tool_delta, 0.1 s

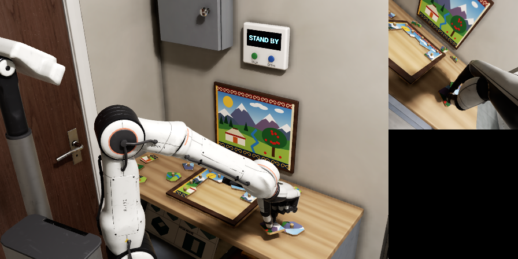R 209 879 1087, 3 100 4, 54 -5 84, 0, tips 21 52 177, 23 80 179, 9 63 93, -14 58 83, -31 59 75. Base. Camera 952, -2 45 90, 100 5 0

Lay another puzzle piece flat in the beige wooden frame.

R545531487500501486501t500508498i501493498m500501499r499501499l500500499 B500500500
